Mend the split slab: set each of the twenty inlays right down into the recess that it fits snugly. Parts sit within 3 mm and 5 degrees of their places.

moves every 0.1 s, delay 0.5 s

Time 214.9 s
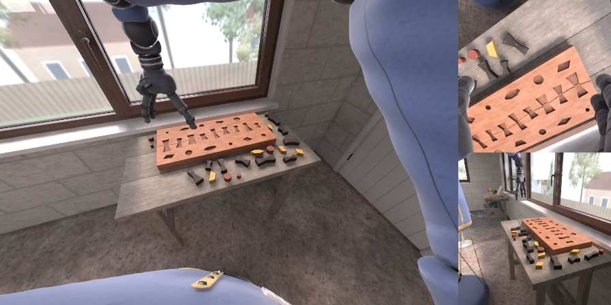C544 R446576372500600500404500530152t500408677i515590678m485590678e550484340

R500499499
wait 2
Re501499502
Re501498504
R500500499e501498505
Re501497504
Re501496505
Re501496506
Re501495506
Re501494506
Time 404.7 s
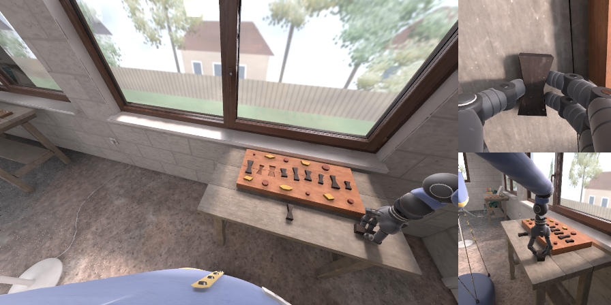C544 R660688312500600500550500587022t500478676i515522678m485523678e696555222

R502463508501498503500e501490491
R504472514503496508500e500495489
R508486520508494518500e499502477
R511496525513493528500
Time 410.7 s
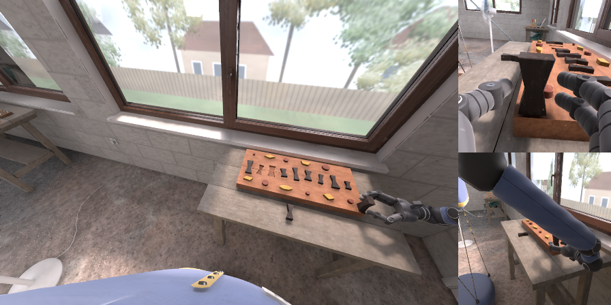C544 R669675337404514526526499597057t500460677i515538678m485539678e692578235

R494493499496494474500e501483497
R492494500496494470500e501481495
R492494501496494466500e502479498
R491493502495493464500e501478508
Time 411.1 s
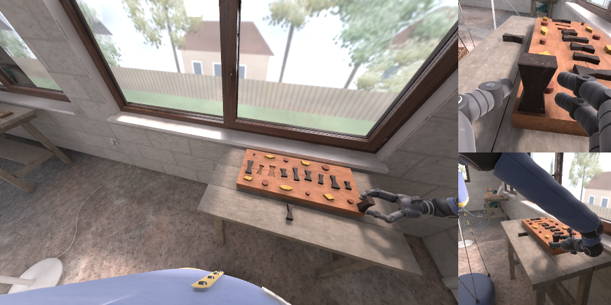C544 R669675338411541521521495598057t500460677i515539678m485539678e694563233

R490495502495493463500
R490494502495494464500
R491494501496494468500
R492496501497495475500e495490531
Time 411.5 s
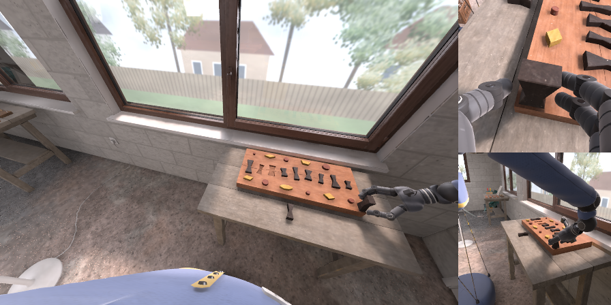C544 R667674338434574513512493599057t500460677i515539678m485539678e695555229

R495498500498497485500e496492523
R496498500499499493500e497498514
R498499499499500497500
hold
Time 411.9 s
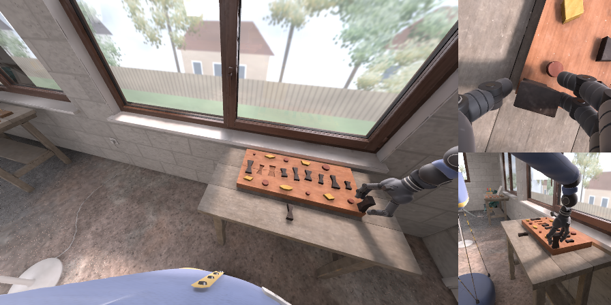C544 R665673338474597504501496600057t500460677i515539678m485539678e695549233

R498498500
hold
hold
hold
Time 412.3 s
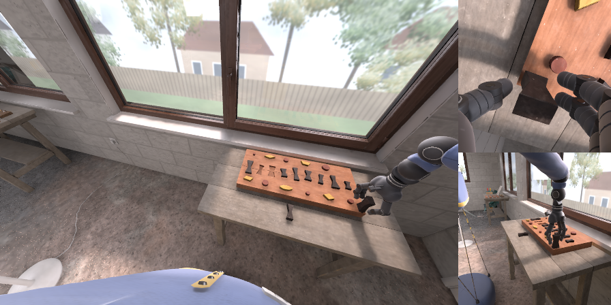C544 R665672338499600500496499600057t500460677i515539678m485539678e694545241

R498499499
hold
hold
R498499500t500503500i500497500m500496500
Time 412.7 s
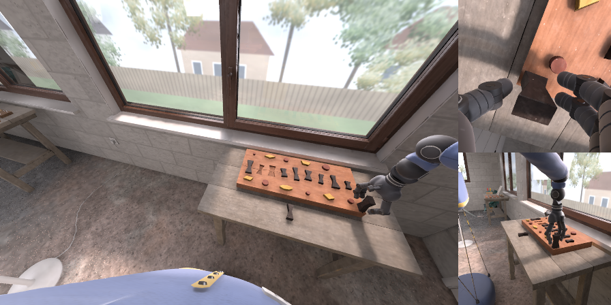C544 R664672338500600500496500600057t500460677i515539678m485539678e694545242

R498500500t500512500i500488500m500488500
R498500500t500508500i500493500m500492500
R498500500t500503499i500497499m500497499
Rt500503500i500497500m500496500
Rt500502500i500498500m500498500
Rt500505499i500496499m500495499
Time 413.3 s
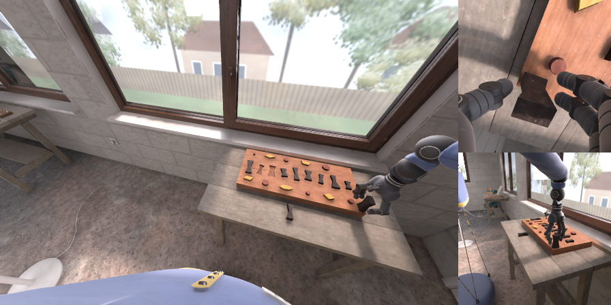C544 R664672338500600500496500600049t500463677i515535678m485535678e694545243

Rt500502500i500498500m500498500
Rt500503501i500500501m500497501
Rt500507498i500501500m500494498
Rt500509497i500501500m500494498
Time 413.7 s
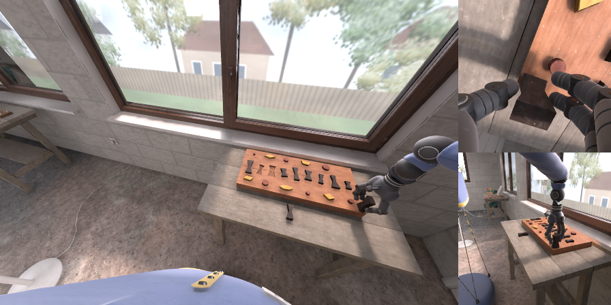C544 R664673338500600500496500600037t500469676i515529678m485529678e694546243

Rt500509497m500494498
Rt500507498m500494498
Rt500506499m500494498
hold
Rt500505499
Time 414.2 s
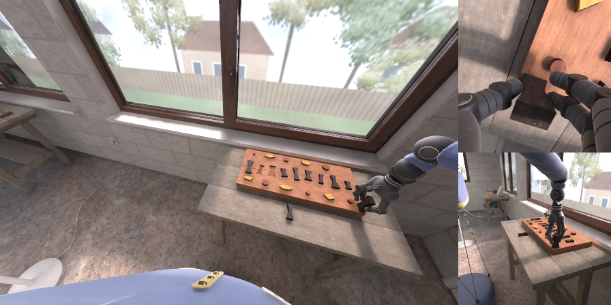C544 R664673338500600500496500600030t500474676i515528678m485525678e694546243

hold
hold
hold
R499496499
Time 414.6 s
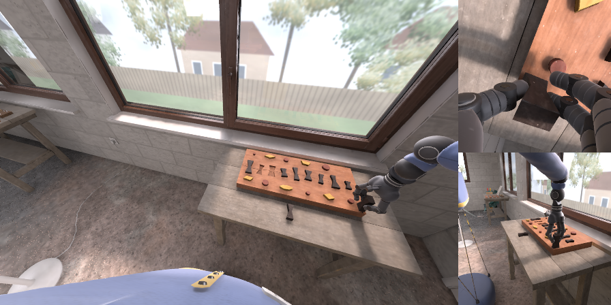C544 R664673338500600500496500600021t500481674i515529678m485522676e694546243

R499493499
R498490500
R498488499
R498486498
R499487498500498503500
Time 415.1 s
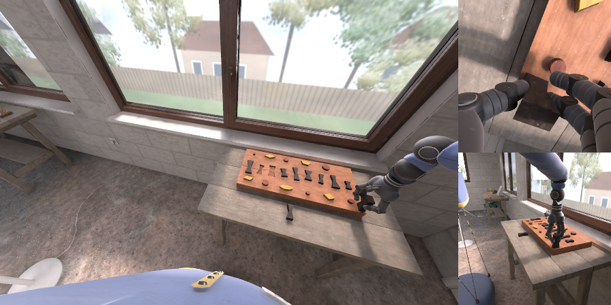C544 R664672338500600500496500600021t500482674i515529678m485522676e694546243

R500489498502496508500
R502492497505495519500
R504495494507494529500e504510463
R506497493507493534500
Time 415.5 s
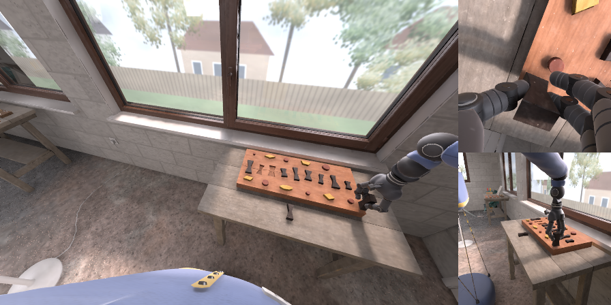C544 R663668338500600500496500600021t500482674i515529678m485522676e694544241

R506499494507494535500
R505501496506495534500
R505499497505496532500
R503500497505496531500
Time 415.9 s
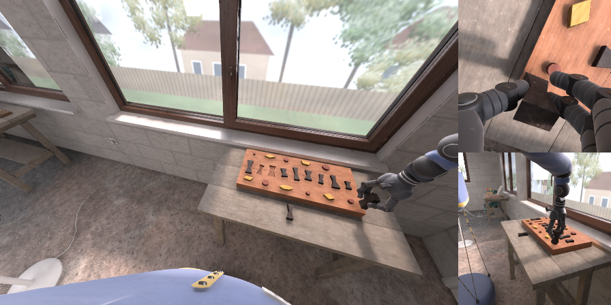C544 R664666337479598504490494599021t500482674i515529678m485522676e695546234

R503502497504497530500
R503504498503498527500e491519551
R501506499502499525500e488516558
R501510499502500524500e485518562
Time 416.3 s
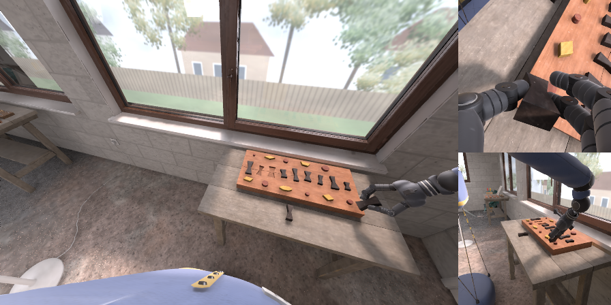C544 R665667336434575508488479597021t500482674i515529678m485522676e695553228

R501517500502500523500e482526557
R500523499502499519500e483535542
R499522498501499511500e488534521
R498517498500500505500e493527508
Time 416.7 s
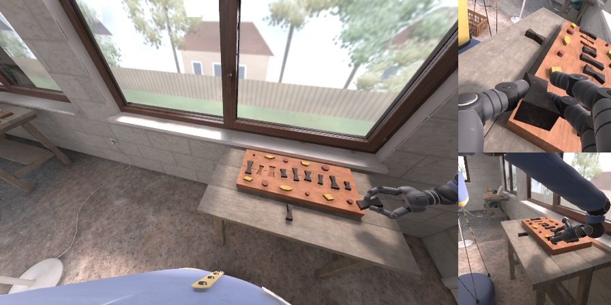C544 R666666334407537508496469595021t500482674i515529678m485522676e692560247

R498510498e496519501
R498504498500501500500e498512500
hold
hold
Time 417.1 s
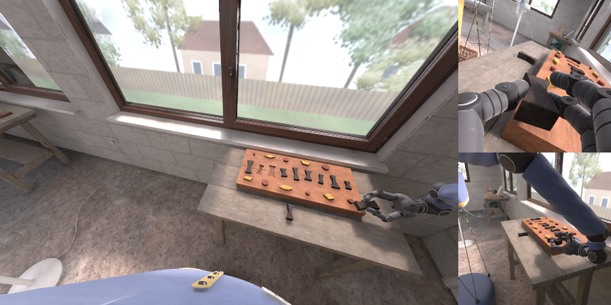C544 R667675334401511507504467594021t500482674i515529678m485522676e687571263

R499498500
hold
R499499499
R498501499
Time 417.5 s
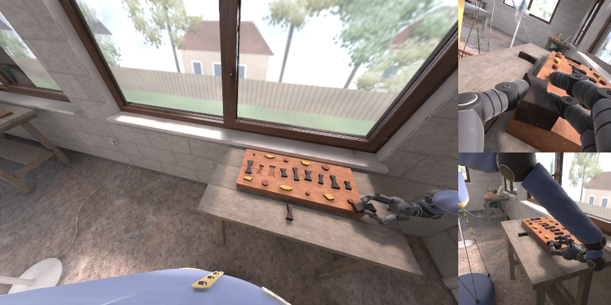C544 R667678334401509508505467594021t500482674i515529678m485522676e687574262

R498502500e498509500
R499502500
R500501499
hold
hold
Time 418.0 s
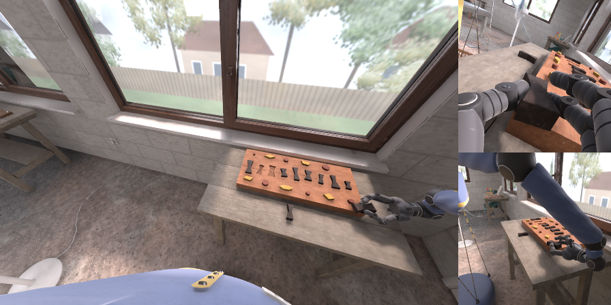C544 R667678334401509508505467594021t500482674i515529678m485522676e687575262

R499498499
hold
hold
Rt500503499m500495498
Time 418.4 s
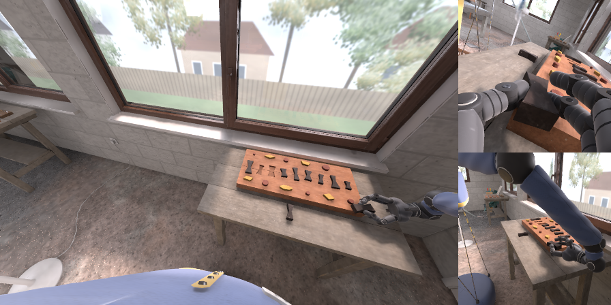C544 R667680334401509508505467594021t500482674i515529678m485522676e687576261

R500498499t500501500m500498500
Rt500499500m500501500
Rt500498500i500502500m500502500
Rt500497500i500504500m500503500
Rt500496500i500505500m500504500
R500496499t500490501i500505500m500506501
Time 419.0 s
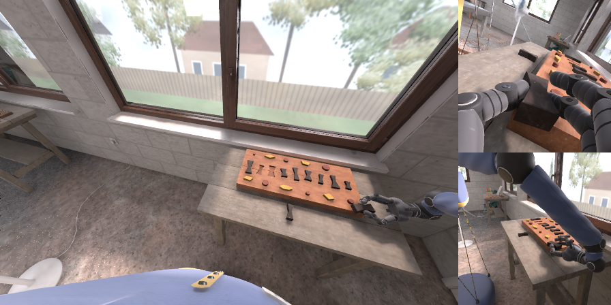C544 R667680334401509508505467594022t500481674i515529678m485523677e687576261

R501492499t500489501i500502500m500506501
R502486499t500491501i500499500m500505501e502497495
R504480498t500495501e504493490
R505475497
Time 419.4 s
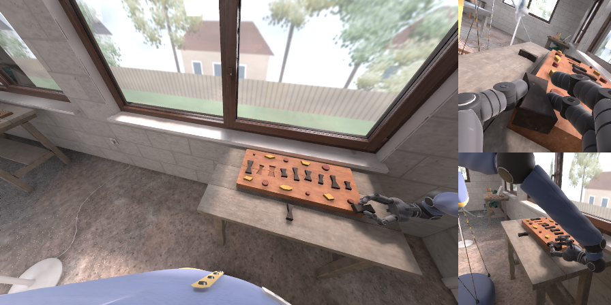C544 R667680334401509508505467594028t500478675i515532678m485526677e687576261

R504473499500500499500
R500482500499500492500m500501500
R497492500499500484500
R496496500498500478500e504469492
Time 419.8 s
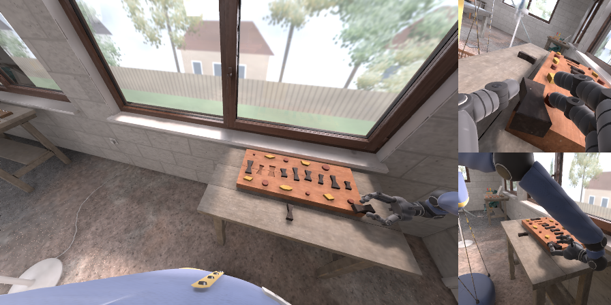C544 R669674334401509508505467594042t500467676i515533678m485532678e688572257

R495496500498500474500e505472486
R495496500498499471500
R494495500497499469500
R492494502497499468500
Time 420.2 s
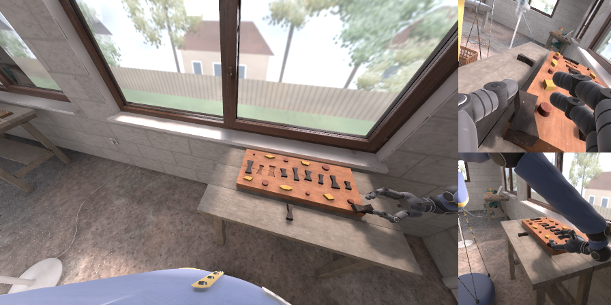C544 R670668334402518508502468595043t500466676i515533678m485532678e690565253

R492495502497500467500
R492496502497500466500
R492497501497499466500e499481499
R491498501497499465500e497485512
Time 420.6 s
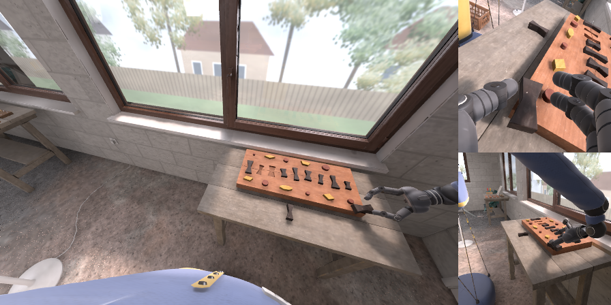C544 R669668334416554507490472596044t500466676i515533678m485533678e694552243

R491498501497500466500e497498519
R493498501497500473500e498505520
R495500500498500481500e497504521
R497500500499500490500
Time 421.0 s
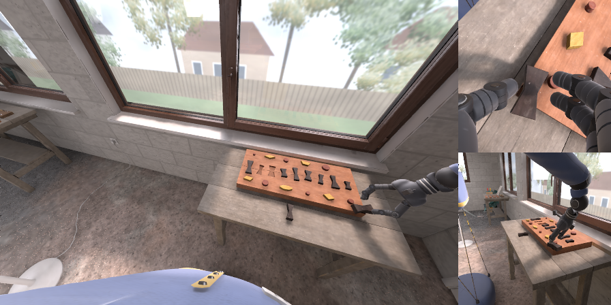C544 R666668335458591503478486597044t500466676i515533678m485533678e695540233

hold
R498499499500500499500
hold
hold
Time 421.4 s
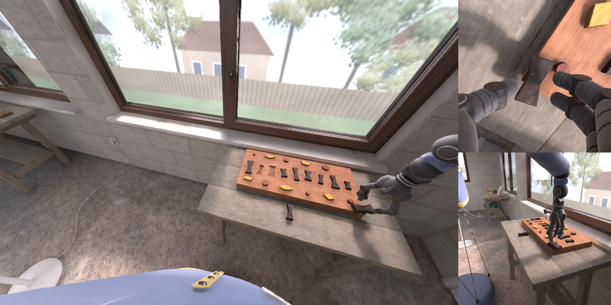C544 R665668335497600500475499597044t500466676i515533678m485533678e694540239

R498498500500496500500t500495500i500505500m500504500
R499498500500491500500t500487500i500513500m500513500
R499498499500480500500t500479500i500521500m500521500
R500498499500469500500t500476500i500524500m500524500
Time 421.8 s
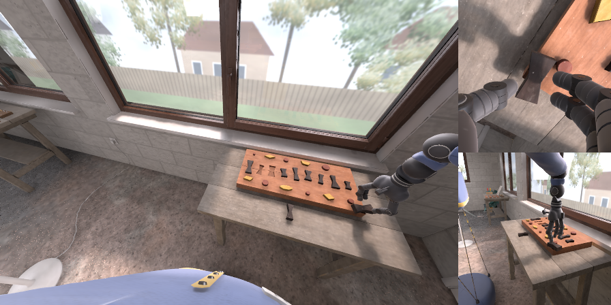C544 R665668336500600500475500597044t500466676i515533678m485533678e694540240

R500498500500461500500e499495503
R499499500500457500500
R499499500500457499500
R500500499500458499500
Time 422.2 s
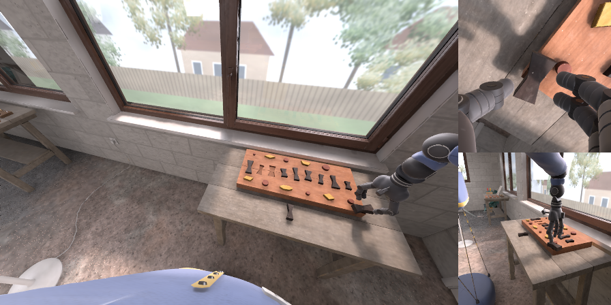C544 R665668336500600500460500592067t500454676i515544678m485544678e694539240

R499502500500463500500e501508500
R499504500500471500500
R499504499500481500500
R498502499500491500500
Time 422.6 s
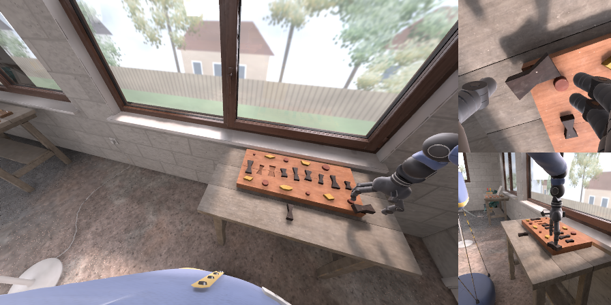C544 R665668336500600500418500557100t500438676i515560678m485560678e693538241

R498500499500497500500
hold
hold
R500505499t500506500i500495500m500496500
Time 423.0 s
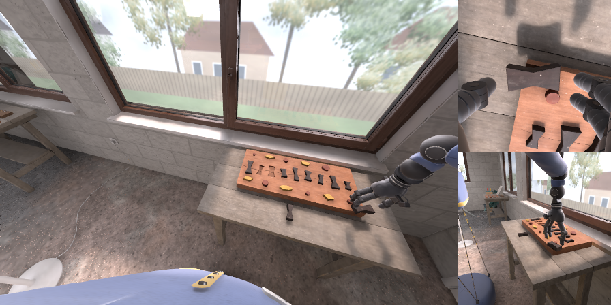C544 R665670336500600500400500509100t500438676i515561678m485561678e694540242

R501511498t500507500m500495500
R501514498i500495500m500495500e501514499
R500513499t500502500i500495500m500495500e501518499
R499510498i500495500m500495500
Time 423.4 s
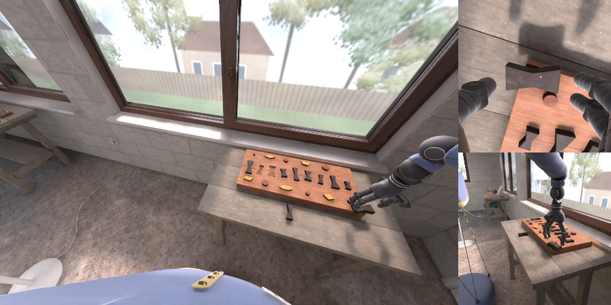C544 R665671336500600500400500504100t500438676i515561678m485561678e694540242

R499505499t500501500i500495500m500495500
R498502500t500505500i500495500m500495500
Ri500495500m500495500
Rt500505500i500495500m500495500
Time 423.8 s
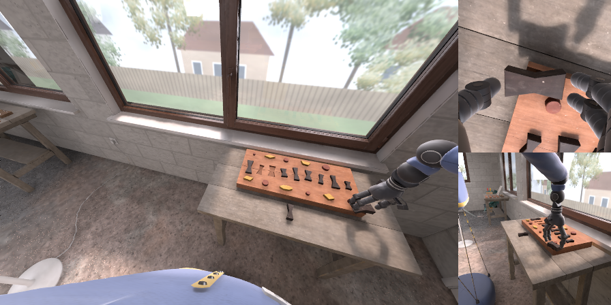C544 R666676335500600499400500504089t500444676i515555678m485555678e694544242

Rt500503500i500498500m500498500
Rt500509500i500494500m500494500
Rt500515499i500489499m500490499
R499499500t500516498i500488499m500488499
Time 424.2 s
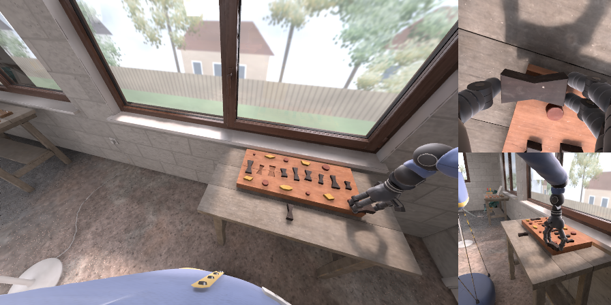C544 R666679335500600500400500504082t500446676i515551678m485551678e694546242

Rt500517498i500487499m500487499
R499497500
R499495500
R499489499
R499484499
R495483502500499500500
R489486507500496500500
R473492516500490499500
R457497524500485499500e491495540
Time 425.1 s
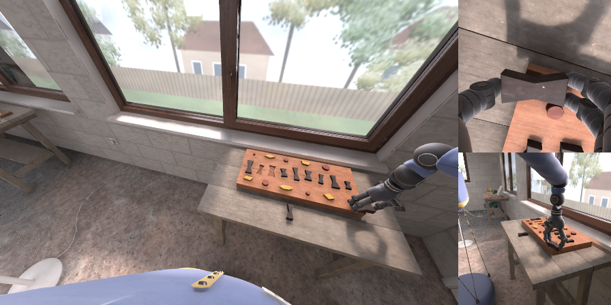C544 R666678336500600500400500504078t500448676i515549678m485549678e694545242

R448499532500482500500e487495550
R445498536500480500500e483496555
R444499535500479500500e480497556
R444499534500479501500e478498554
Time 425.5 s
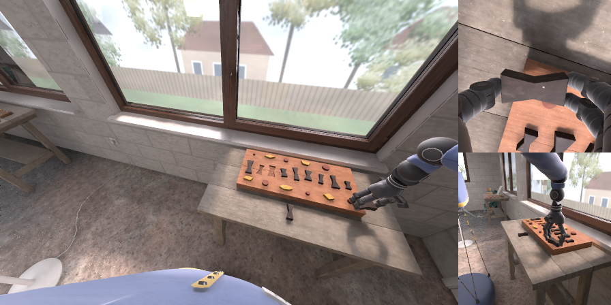C544 R664672337500600500400500502078t500448676i515549678m485549678e694544242

R444499533500479501500e476499552
R443498533501479500500e473499551
R443499533501479500500e469499552
R444499532500479500500e467499550
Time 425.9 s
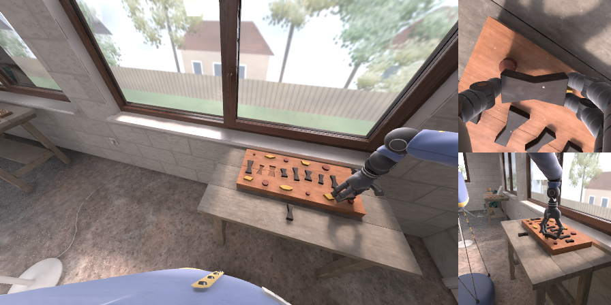C544 R643672350501600500403501475078t500448676i515549678m485549678e688541263

R445500533500479500500e465500548
R445500533501479501500e464503545
R445498534501479501500e462501543
R445498533501479500500e456500544
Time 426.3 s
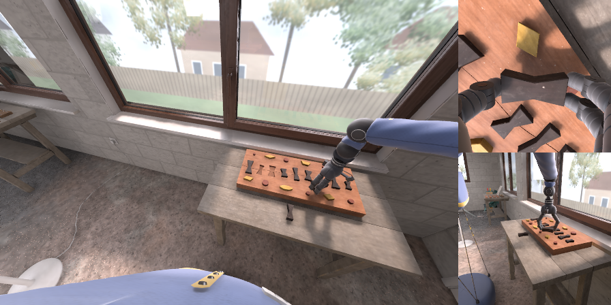C544 R619672366500600500416500445078t500448676i515549678m485549678e677539288

R446497531501481500500e456501540
R451495529501483500500e461501533
R464497520501487500500e471502523
R478500511500492500500e483502513
